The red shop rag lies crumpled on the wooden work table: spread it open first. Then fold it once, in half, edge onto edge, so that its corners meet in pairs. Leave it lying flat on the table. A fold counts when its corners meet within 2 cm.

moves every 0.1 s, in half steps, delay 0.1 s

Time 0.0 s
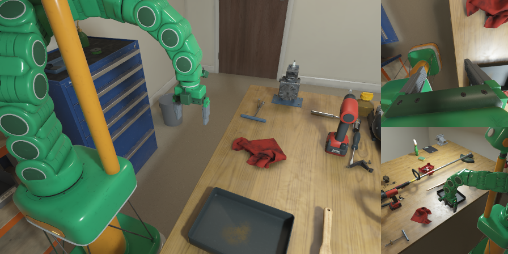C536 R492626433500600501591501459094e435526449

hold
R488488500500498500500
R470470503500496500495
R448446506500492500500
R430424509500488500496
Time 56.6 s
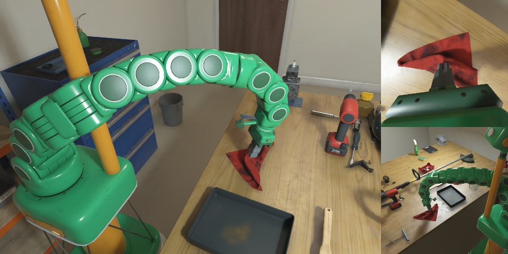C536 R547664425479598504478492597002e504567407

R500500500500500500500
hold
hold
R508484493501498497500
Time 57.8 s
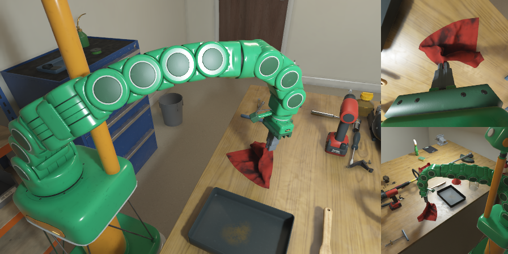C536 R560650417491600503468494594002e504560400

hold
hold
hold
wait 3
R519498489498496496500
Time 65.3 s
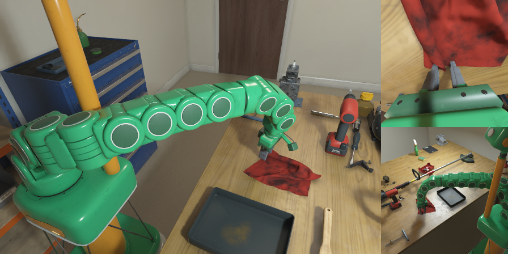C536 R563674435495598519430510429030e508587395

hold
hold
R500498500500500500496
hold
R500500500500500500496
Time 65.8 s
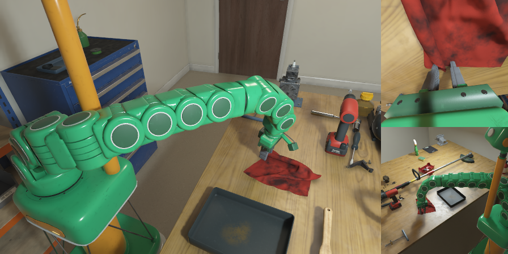C536 R563674435495598519430510429030e508587395

R500500500500500500496
hold
hold
R500500500500500500496
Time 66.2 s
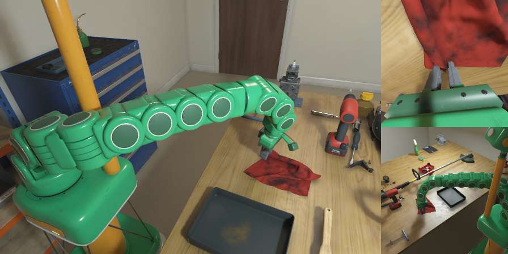C536 R563674434495598519430510429022e508587395

hold
R500498500500500500496
hold
R500500500500500500496
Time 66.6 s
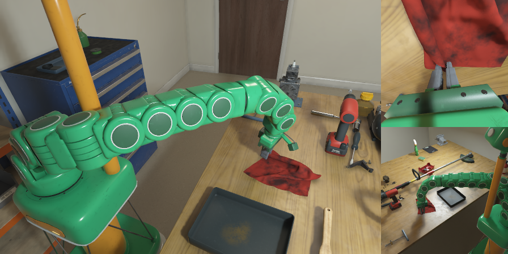C536 R563674434495598519430510429014e508587395

hold
R500500500500500500497
hold
R500498500500500500497
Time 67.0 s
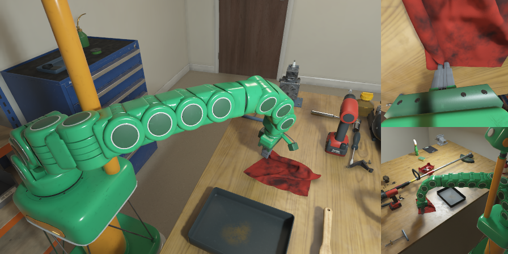C536 R563674434495598519430510429002e508587395

hold
R500500500
R500500500500500500505
hold
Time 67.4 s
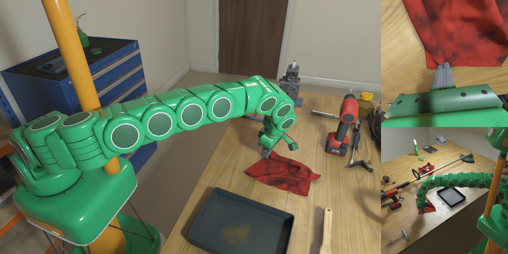C536 R563674434495598519430510429002e508587395

hold
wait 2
R505474504503500496500
R508446507506500494500
R512428509507502492500e487464489
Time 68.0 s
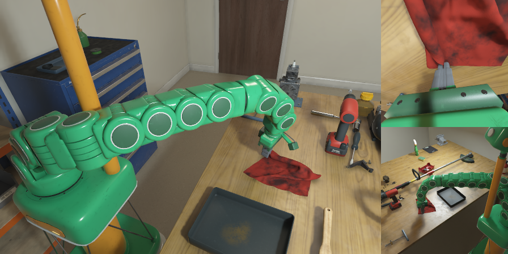C536 R563672435496598520430511429002e507586394

R513420516507502492500e486460492
R519416517509506491500e487462489
R521418518513510491500e488466486
R520430516513510491500e487460493
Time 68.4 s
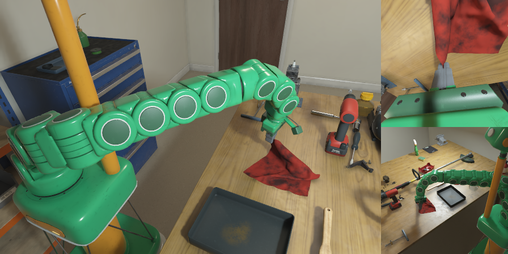C536 R566657437502597524430519431002e504578392

R515450515510508492500e489458506
R509472509e493472508
R504488503
hold
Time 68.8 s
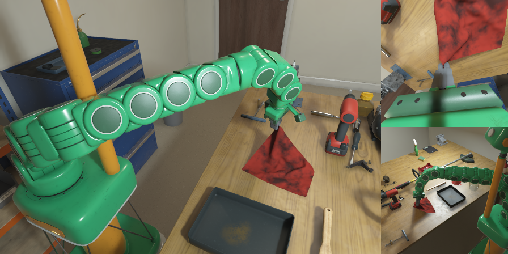C536 R570643441510595531427528438002e502570392

hold
hold
hold
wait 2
R484498513502498504500e498488513
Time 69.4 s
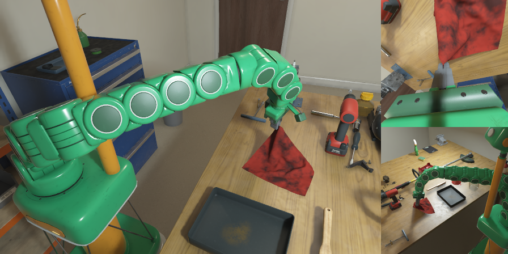C536 R570643441510595531427528438002e502570392

R469496526503494510500e496476525
R459496534503492514500e498468538
R456494536503490514500e499464544
R461492533503492514500e500466541
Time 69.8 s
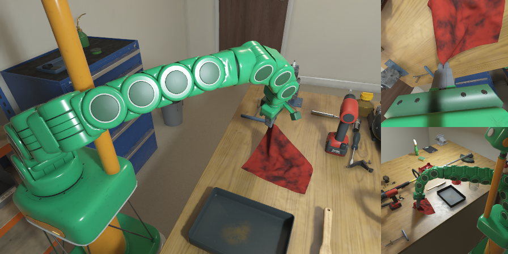C536 R565643444504594533428526436002e501565397

R468496529502492512500e504484528
R482494517
hold
R500500500
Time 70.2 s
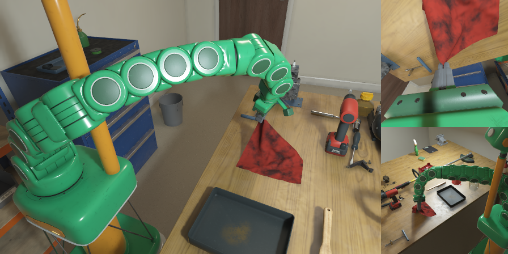C536 R557642451494594535430521432002e501561403

hold
hold
hold
R502516520505504502500
R502532540512508500500
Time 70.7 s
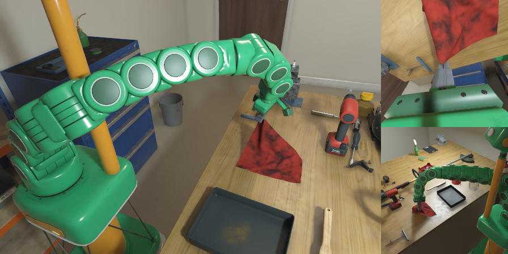C536 R557642452493594535430520432002e501561403

R500546550516512500500e500530516
R497554549516512500500e501524527
R499556544513512502500e505530522
R497556540511510503500e508540514
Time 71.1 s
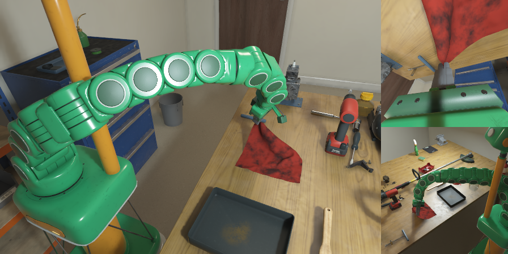C536 R557651461495589545425526440002e502567406

R497556531509508504500e508544507
R497552524508508502500e507542505
R499548519505506502500
R499544514503506501510
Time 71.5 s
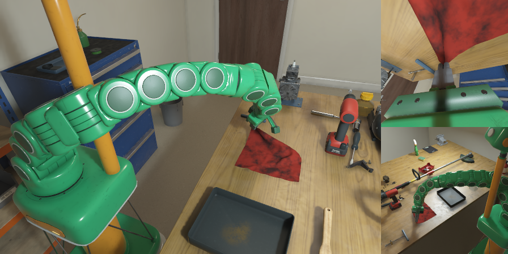C536 R557662468495586550421527446002e505576408

R501532513503504501508
R501520511500502500518
R504502507
R504484503500500500509
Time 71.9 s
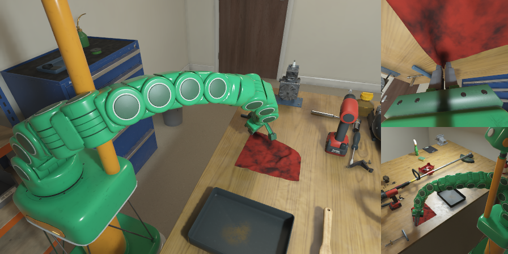C536 R557671472496585553418528449017e506583409

R501460490e492468498
R498444476
R499448457492494498500
R502462437485488497500
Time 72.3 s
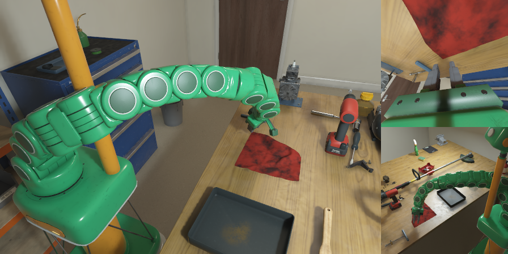C536 R557664469496585552418528449026e504577409

R506470415481484494500
R505476401477482495500e498462476
R505480397475482496500e499464478
R501482394475480496500e497470474
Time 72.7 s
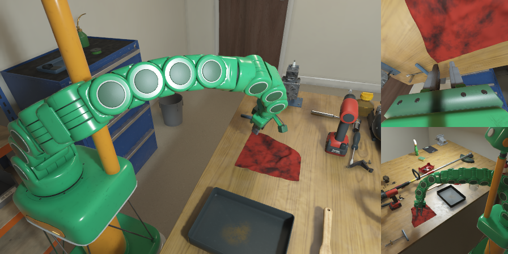C536 R558656452495592540426523437026e503568404

R500486393475480496500e496476472
R500488393477478496500e494482472
R497494390478478498500e495488466
R492500390481478499500e495494462
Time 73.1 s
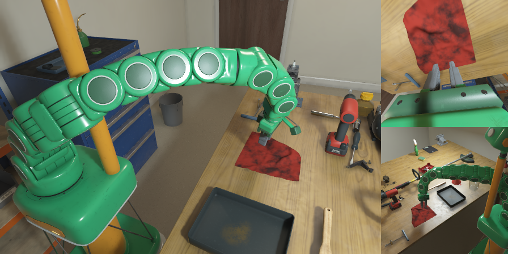C536 R559653430494597523437514424026e502562398

R490506394482478501500e493500463
R490510398484478500500e494502464
R492508418487482501500e494502472
R494504439489488501500e496502480
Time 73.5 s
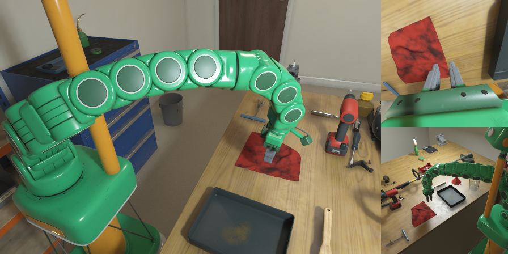C536 R557653409493599510449505414026e500562390

R497502470494494501500e498500492
R497502490
hold
R500500500
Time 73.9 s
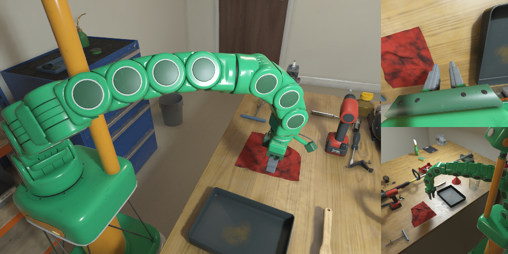C536 R556654398492600504455500410026e499562387

R500502504
R503512521
R507524542
R513538561
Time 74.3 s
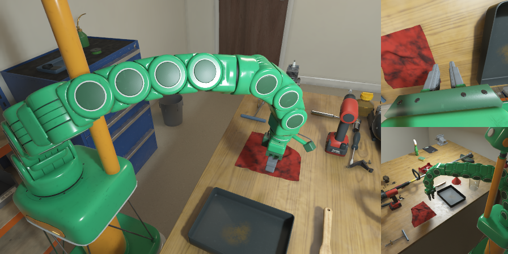C536 R556655400492600503455499411026e500563388

R515546574e521540539
R512550568e521540539
R509550554e518540529
R508544535e511534517
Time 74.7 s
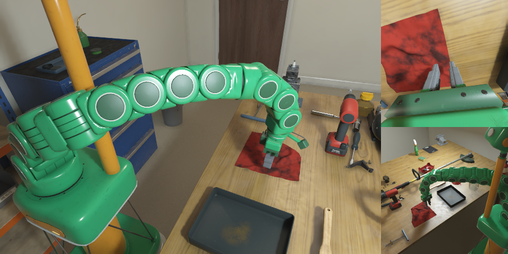C536 R559665414491600503455499410026e505572395

R503540519e508528510
R501530506
R499520503
R500508500
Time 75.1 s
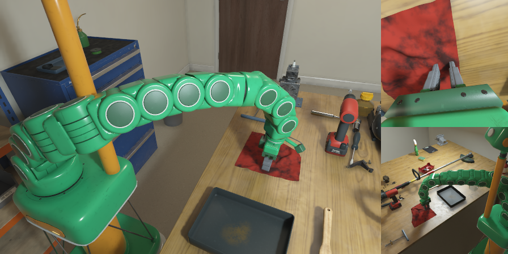C536 R560675419492600503455499411026e507578398

hold
R500500500500498500500
hold
hold
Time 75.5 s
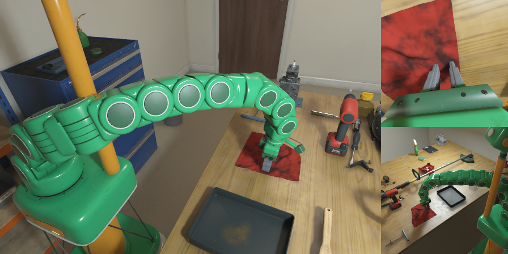C536 R560675419492600503456499410026e507579398

R500502500
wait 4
R497502490
R490502474
R486502458
R486502449
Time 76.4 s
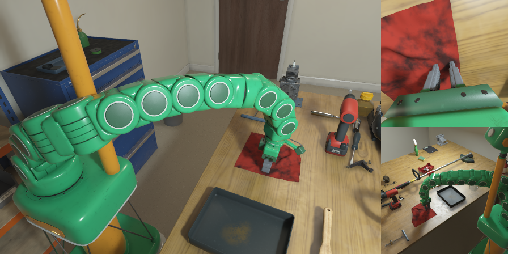C536 R559675417492600503456500410026e507579396

R485502447
R483502448
R482502446
R482502446
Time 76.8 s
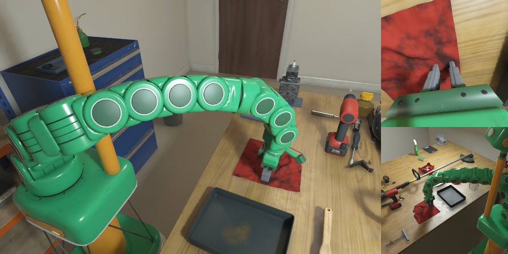C536 R556675406492600503456500410026e503577390

R484502445
R484502445
R484504450
R486504458
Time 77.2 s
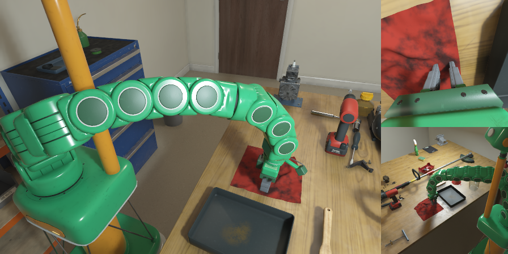C536 R552675394492600504456500410026e499576383

R491504471
R495504487500502500500
hold
hold
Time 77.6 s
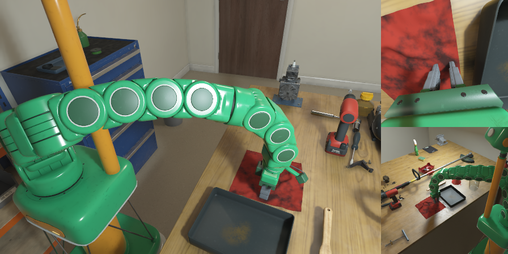C536 R551675388492600504456500410026e497575379

hold
R501480502498506501500e507468526
R505456504498514501505e512442543
R515442519500528500500e513442536
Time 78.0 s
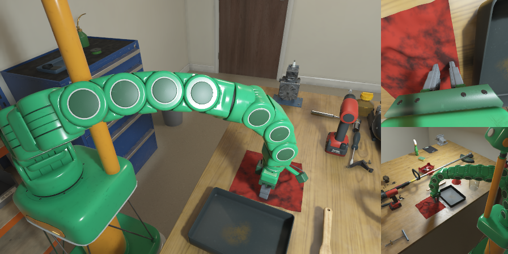C536 R551672388493600503453500412028e497573381

R524448535503544501505e513458525
R538460552506560499500e519470522
R545476562507572496505
R548488567509576495500
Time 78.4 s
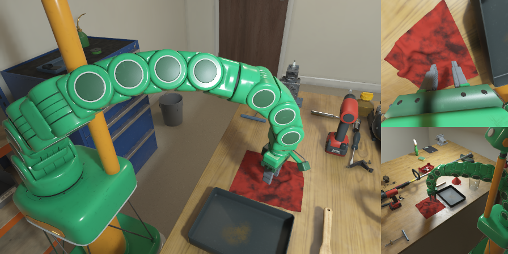C536 R557663397496599509424503435041e501563388

R549494569510578497504
R550502566512578500500
R548508567516578505504
R547514565516576505500
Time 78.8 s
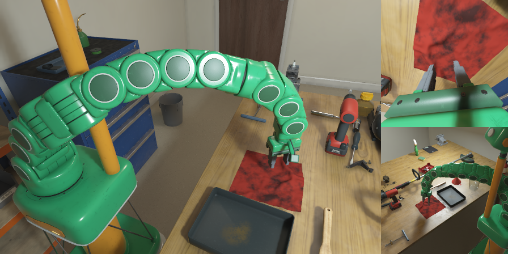C536 R567662410503599516402506482045e505563393

R547516561516572505500
R538522548513556502500
R525526534509536500500e510530510
R515530524504518500500e506532503
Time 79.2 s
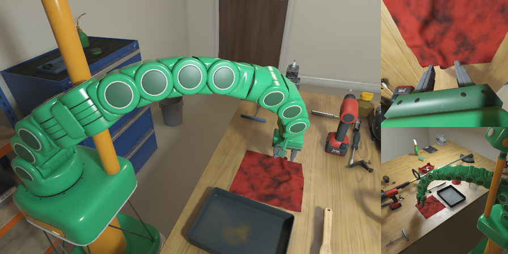C536 R576667424510597524407500536049e511569397

R510534515
R504524507
hold
hold
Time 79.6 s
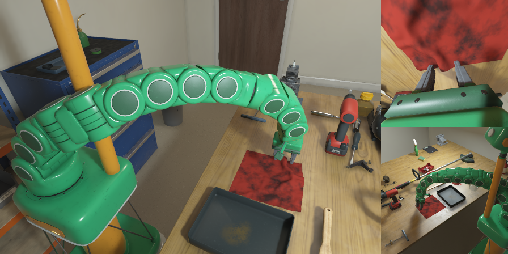C536 R578672426511596525409499541049e513575397

hold
R501506502
R503512505
R501514506
R500512504
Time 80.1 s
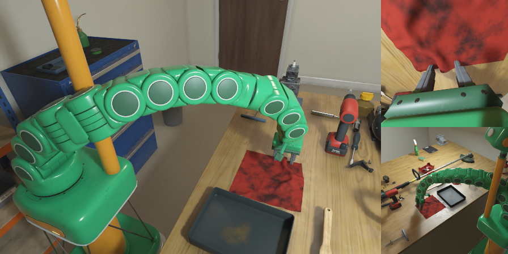C536 R578673427511596525409500541049e513576397

R502506504
hold
hold
hold
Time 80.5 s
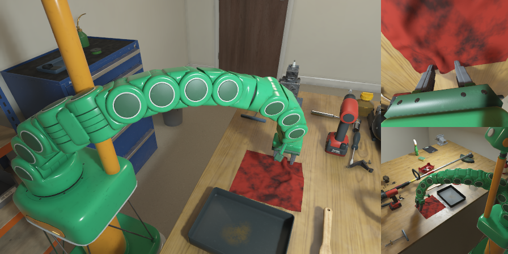C536 R579674427511596525409500541049e513577398

R502504499502500499509
R506504499502500499517
R508504498
R508504498500500500508
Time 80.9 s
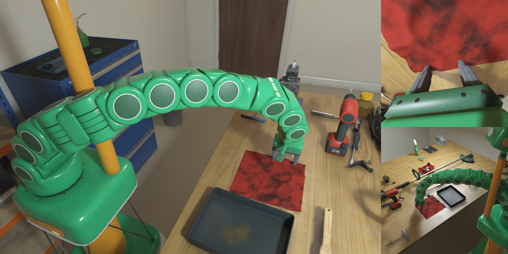C536 R580674427511596525409500541066e514578397

R509504495
R509504495
hold
hold
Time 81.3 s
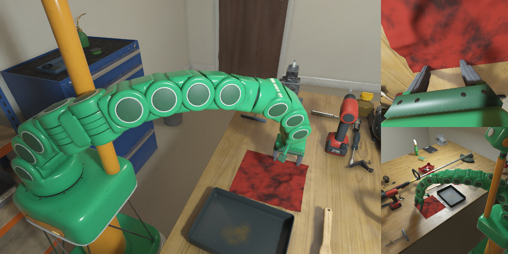C536 R581674426511596525409500541073e515579396

hold
R500482496497496499500
R495458491496488500496
R480448481493474499500
R463452470492460498496e475456488
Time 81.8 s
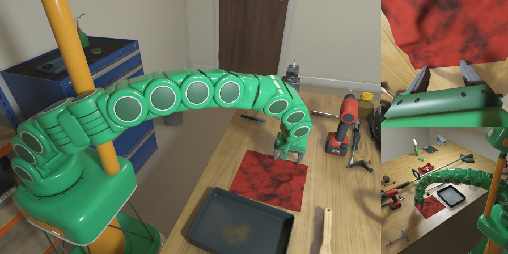C536 R581670425510597524407501537073e514576396

R442462457490442499496e467456482
R425474446491428500500e459466475
R420480441491424500496
R422486440491424500500
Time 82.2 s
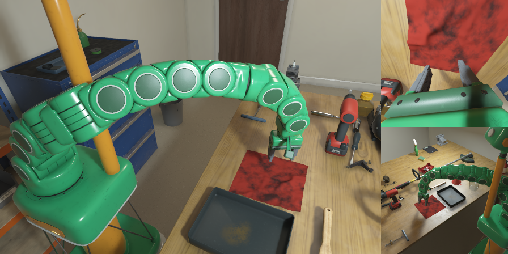C536 R569662416503598520400504497065e507567392

R424496441495428503496e466480487
R425500443499430507500e475482488
R427504442500430509496e481484490
R428506439500428509500e489478504
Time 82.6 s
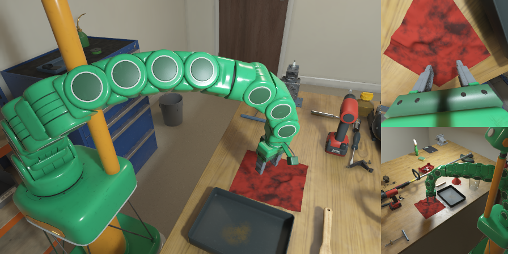C536 R552661404493599515416502445057e498563389

R436506446502436508496e494476510
R449504457501450506500
R467500473500468504496
R483502486499484503500
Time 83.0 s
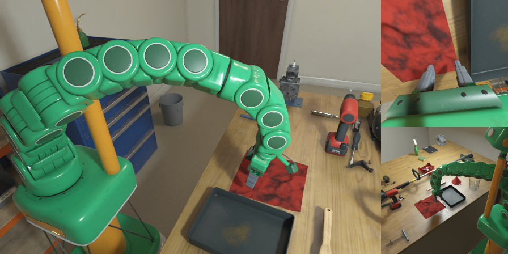C536 R539662392483598510450500414049e495559390

R495502498499496503496
hold
R499500498500500500496
hold
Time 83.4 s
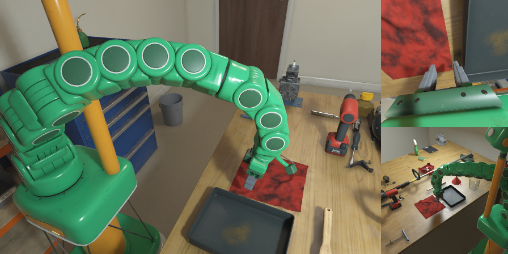C536 R537662391481598509456499410041e495559390

R498500501500500500496
hold
R500498500500500500496
hold
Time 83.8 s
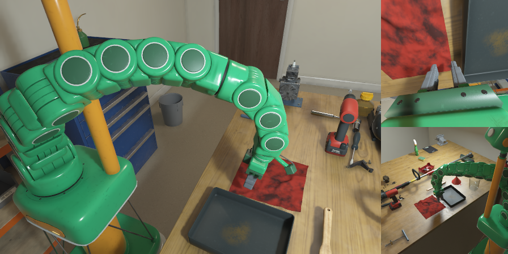C536 R537663391481598509456500410033e494559390

R500500500500500500497
R514500504499500498500
R537502509498500496504e521506493
R561502515496500493511e536510491
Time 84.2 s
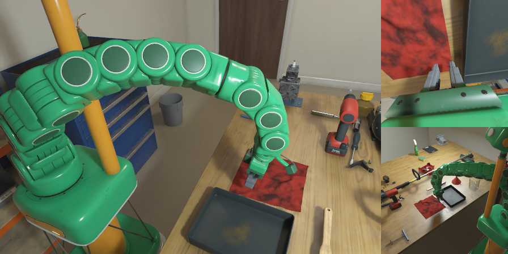C536 R538662391481598509456499410026e495560389

R578504521495500491500e541524487
R586506524496500489508e542538481
R588504523496500489500e541544484
R587504521496500489500e543546490
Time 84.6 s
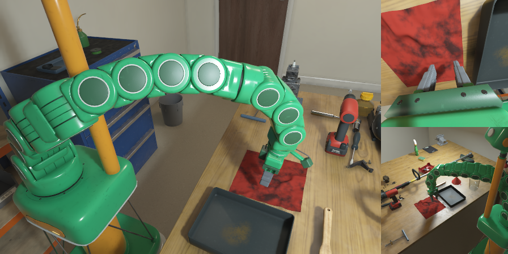C536 R554663395487599505456499410045e504565386

R588504523496500489508e543550495
R583504523496500489500e542554502
R580504520496500489500e541556507
R574510519497500490503e537560514
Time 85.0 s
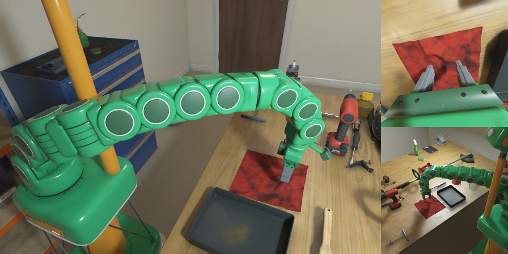C536 R572664399494600502456499410053e514576385

R563518516497498490500e532558517
R548528513e525556516
R530536509
R517530502
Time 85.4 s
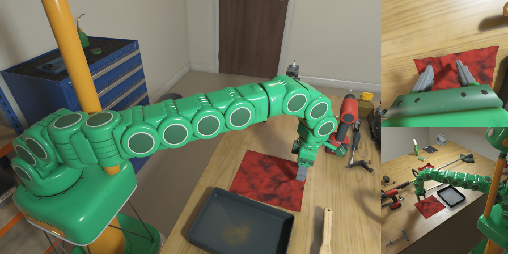C536 R585667402499600500456499410056e521590388

hold
R500504500
hold
hold
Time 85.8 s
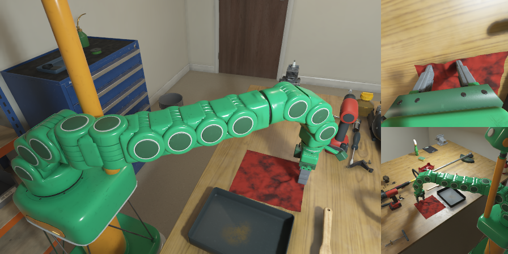C536 R588672403500600500456500410056e523595389

R500506500
R498512501
R498516501
R498514501
